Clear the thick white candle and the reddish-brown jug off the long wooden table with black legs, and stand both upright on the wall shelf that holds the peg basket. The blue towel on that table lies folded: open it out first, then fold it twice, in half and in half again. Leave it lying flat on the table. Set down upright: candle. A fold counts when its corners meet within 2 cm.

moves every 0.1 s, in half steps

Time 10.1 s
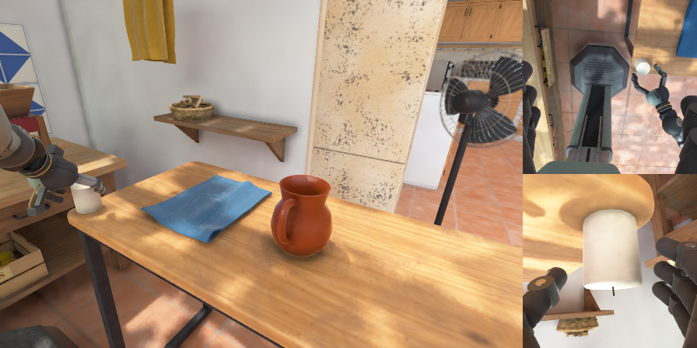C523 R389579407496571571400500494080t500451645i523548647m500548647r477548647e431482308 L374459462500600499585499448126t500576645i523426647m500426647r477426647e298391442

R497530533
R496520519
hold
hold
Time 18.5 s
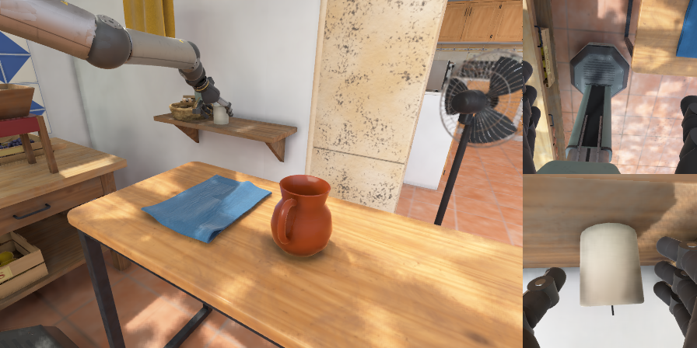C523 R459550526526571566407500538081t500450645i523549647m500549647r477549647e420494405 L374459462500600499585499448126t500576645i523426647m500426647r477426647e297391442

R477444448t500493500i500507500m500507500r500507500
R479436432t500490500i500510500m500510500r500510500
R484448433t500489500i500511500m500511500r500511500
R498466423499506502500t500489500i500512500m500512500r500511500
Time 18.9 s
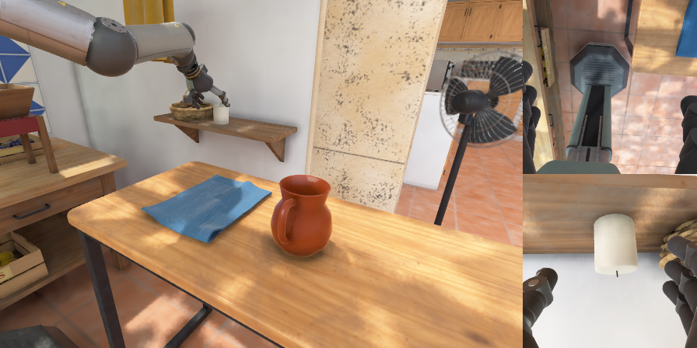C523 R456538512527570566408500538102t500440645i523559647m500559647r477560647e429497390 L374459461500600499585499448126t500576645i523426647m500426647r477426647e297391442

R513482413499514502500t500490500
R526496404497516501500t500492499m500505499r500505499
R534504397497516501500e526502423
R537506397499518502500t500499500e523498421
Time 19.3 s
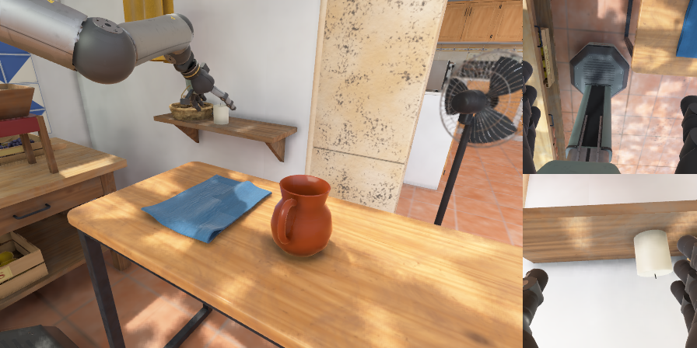C523 R463538491534572561413500549116t500432645i523566647m500566647r477566647e435499374 L374459462500600499585499448126t500576645i523426647m500426647r477426647e297391442

R534506397499518502500
R534506397499516502500
R536506398497516501500
R535506400497518501500
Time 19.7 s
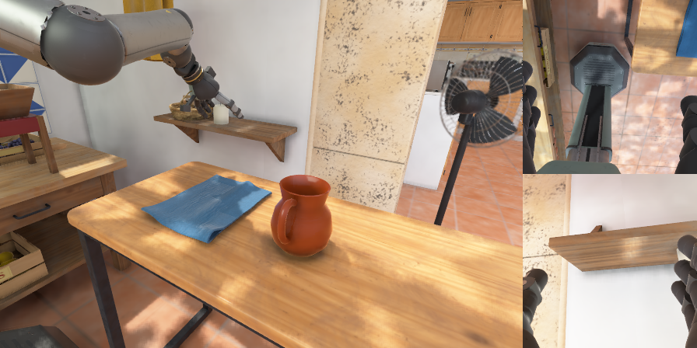C523 R472540469541572555420499560116t500432645i523566647m500566646r477566646e438497355 L374459462500600499585499448126t500576645i523426647m500426647r477426647e297391442

R535506400499518502500
R535506400499516502500
R536506398499516502500
R535506400499518502500
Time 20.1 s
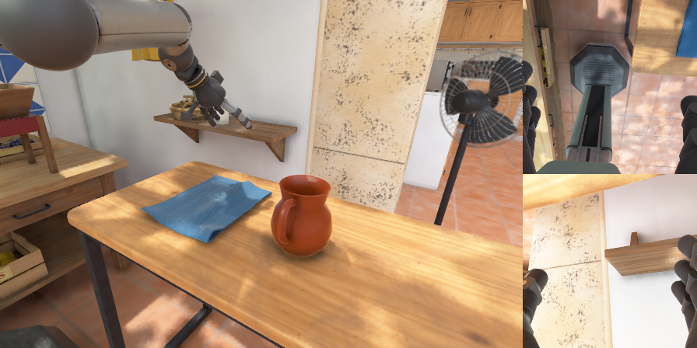C523 R480542447547573549428499570116t500432645i523566647m500566646r477566646e439492338 L374459462500600499585499448126t500576645i523426647m500426647r477426647e297391442

R536506398497518501500
R535506400497516501500
R536506398499516502500
R536506398499516502500
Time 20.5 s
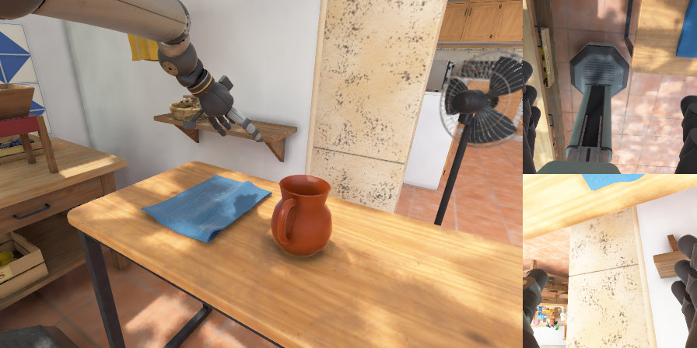C523 R489544425551575542438499578116t500433645i523566647m500566646r477566646e438480322 L374459462500600499585499448126t500576645i523426647m500426647r477426647e297391442

R537506397497518501500
R536506398498518499500
R536506398500518500500
R534504397499516502500
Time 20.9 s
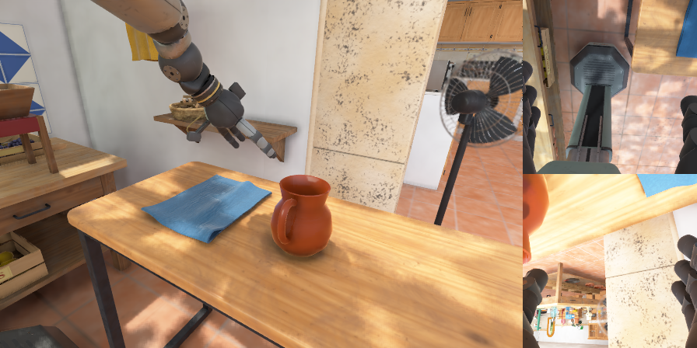C523 R497546403556575535448499586116t500433645i523566647m500566646r477566646e436463312 L374459462500600499585499448126t500576645i523426647m500426647r477426647e297391442

R534504397497516501500
R536506398497518501500
R536506398499518502500
R536504398499516502500e486466488
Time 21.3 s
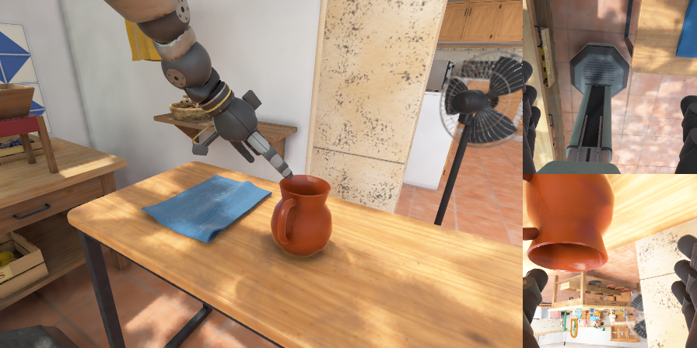C523 R506548381559576526460500591116t500433645i523566647m500566646r477566646e433449308 L374459462500600499585499448126t500576645i523426647m500426647r477426647e297391442

R533504403498516499500
R520502442500510500500
R505500480
hold
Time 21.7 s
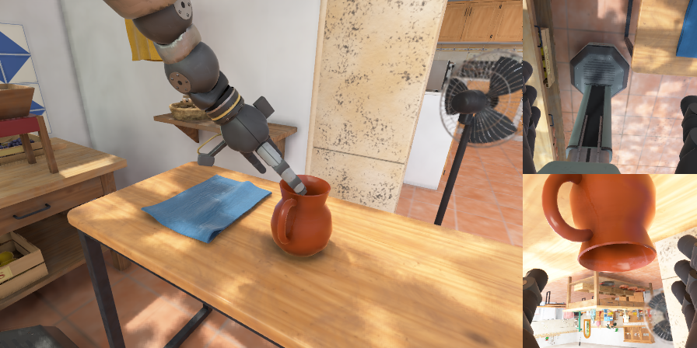C523 R510549371560577523465499594116t500433645i523566647m500566646r477566646e431445307 L374459462500600499585499448126t500576645i523426647m500426647r477426647e297391442

hold
R496498500
R498500499
R506514501
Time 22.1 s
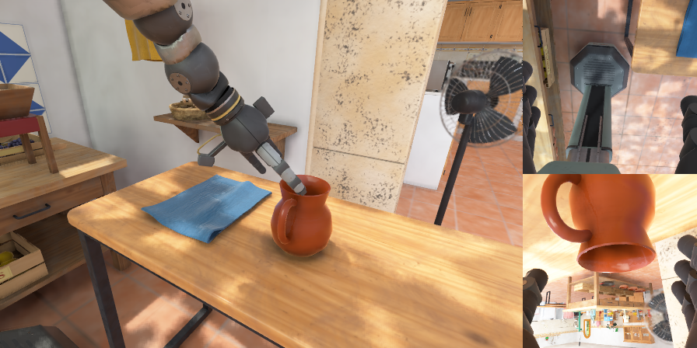C523 R511549371560577523465500594116t500433645i523566647m500566646r477566646e431445307 L374459462500600499585499448126t500576645i523426647m500426647r477426647e297391442

R513528505
R517536507
R517536507
R517536507
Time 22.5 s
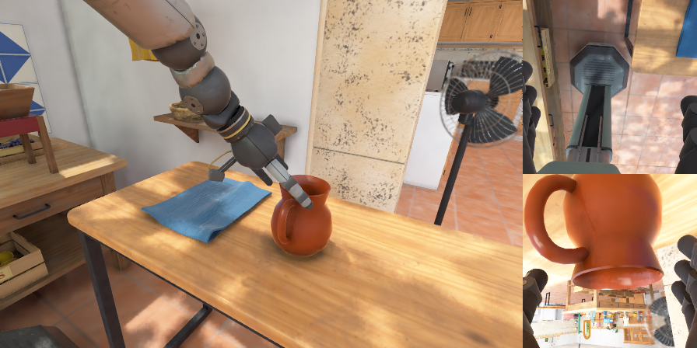C523 R515558373560577523465500594116t500433645i523566647m500566646r477566646e433453308 L375459462500600499585499448126t500576645i523426647m500426647r477426647e297391442

R517534507
R517534507
R514532508
R509520505
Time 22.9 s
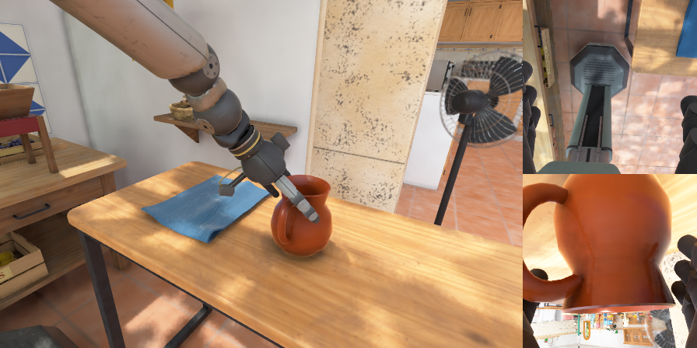C523 R519565374560577523465500594116t500433645i523566647m500566646r477566646e435463311 L374459462500600499585499448126t500576645i523426647m500426647r477426647e297391442

hold
hold
hold
hold
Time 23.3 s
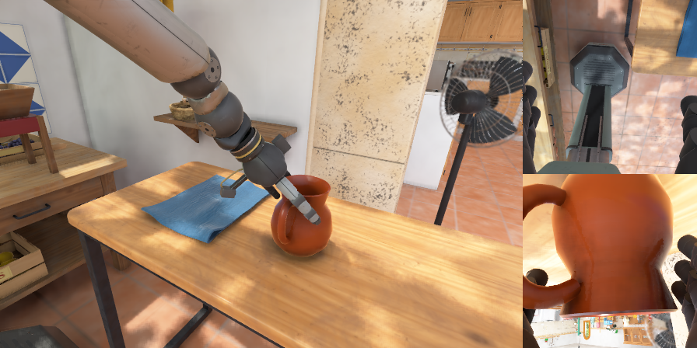C523 R519566374560577523465500594116t500433645i523566647m500566646r477566646e435464311 L374459462500600499585499448126t500576645i523426647m500426647r477426647e297391442

hold
hold
hold
hold
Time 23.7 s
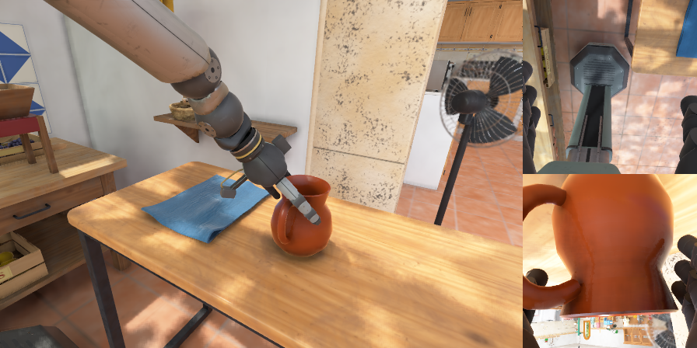C523 R519566374560577523465500594116t500433645i523566647m500566646r477566646e435464311 L374459462500600499585499448126t500576645i523426647m500426647r477426647e297391442

R497496501t500504499i500497499m500496500r500496500
Rt500507499i500494499m500492500r500492500
Rt500510499i500491499m500489500r500489500
Rt500510500i500490500m500489500r500489500
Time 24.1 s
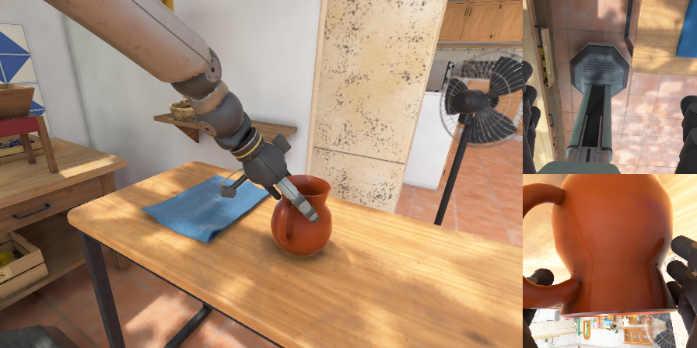C523 R519566375560577523465500594100t500440645i523559646m500558646r477558646e435464311 L374459462500600499585499448126t500576645i523426647m500426647r477426647e297391442

Rt500508500i500489500m500488500r500489500
Rt500506500i500489500m500488500r500499500
Rt500506500i500488500m500488500
Rt500506500i500488500m500501500
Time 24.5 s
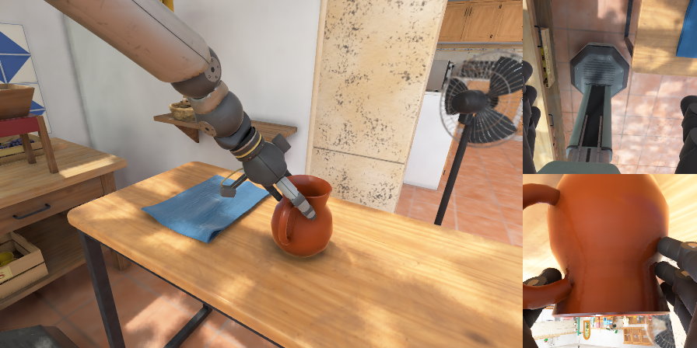C523 R519565375560577523465499594083t500447645i523547646m500547646r477555646e435464311 L374459462500600499585499448126t500576645i523426647m500426647r477426647e297391442

Rt500508500i500501500
Rt500498500i500499500m500499500r500498500
R499498497t500501500i500497500m500494500r500495500
hold
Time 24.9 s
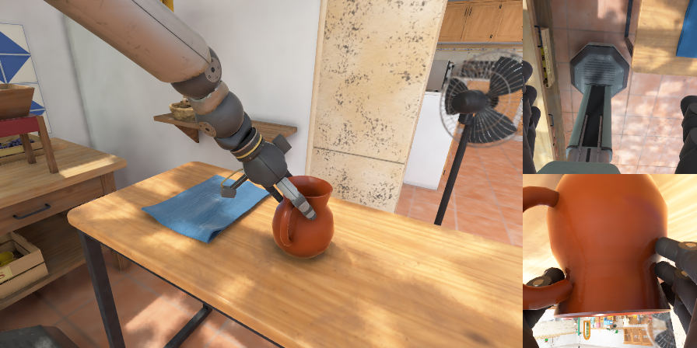C523 R519566375560577523465499594081t500449645i523546646m500547646r477552646e435464311 L374459462500600499585499448126t500576645i523426647m500426647r477426647e297391442

R498486499t500504500i500494500m500493500r500495500
R498464499i500494500m500493500r500496500
R498446499t500505500i500495500r500496500
R497440501t500507500i500496500m500493500r500495500
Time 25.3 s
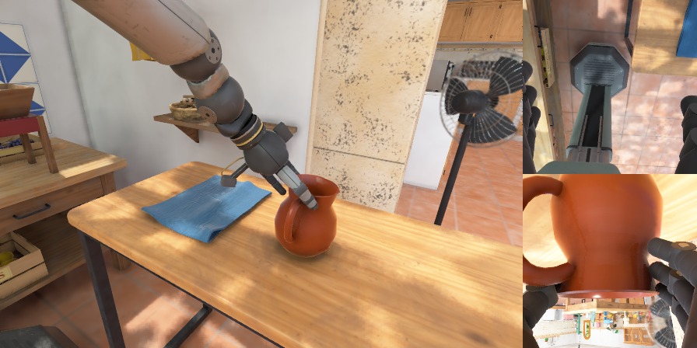C523 R519558374560577523465500594074t500450645i523540646m500542646r477550646e435460310 L375459462500600499585499448126t500576645i523426647m500426647r477426647e297391442

R495450501t500509500i500496500m500493500r500494500
Rt500509500i500495500m500493500r500493500
Ri500495500m500493499
Rt500503500m500495500
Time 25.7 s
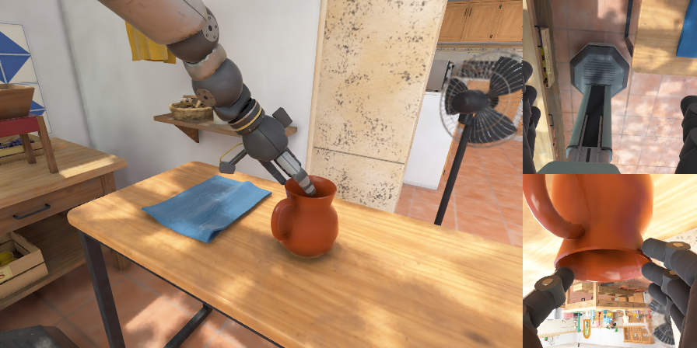C523 R519554375560577523465500594059t500458645i523535646m500535646r477543646e434456309 L374459462500600499585499448126t500576645i523426647m500426647r477426647e297391442

R499502497t500504500i500499500m500498500r500495500
Rt500505499i500499500r500494500
Rt500501500i500503500m500504500r500496500
Rt500496500i500507500m500507500r500502500
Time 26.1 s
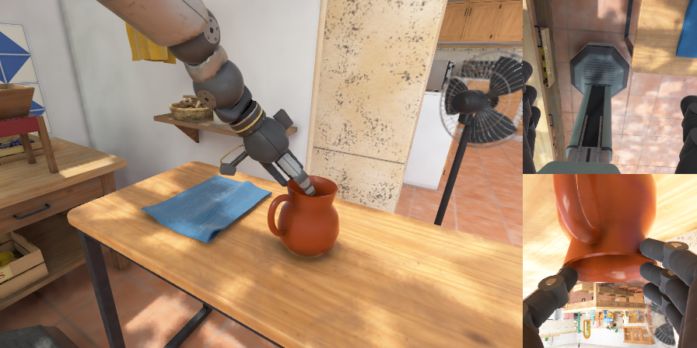C523 R519554374560577523465500594057t500461645i523535646m500536646r477538646e434456309 L374459462500600499585499448126t500576645i523426647m500426647r477426647e297391442

Rt500492500i500511500m500511500r500507500
Rt500489500i500512500m500513500r500510500
Rt500488500i500512500m500514500r500512500
Rt500487500i500512500m500512500r500512500
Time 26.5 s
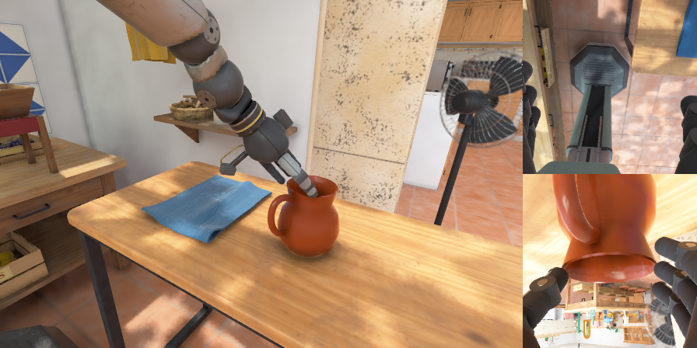C523 R519554375560577523465500594082t500451645i523549646m500550646r477549646e434456309 L374459462500600499585499448126t500576645i523426647m500426647r477426647e297391442

Rt500486500i500512500m500512500r500512500
Rt500487500i500512500m500511500r500512500
Rt500488500i500512500m500511500r500511500
Rt500491500m500508500r500508500
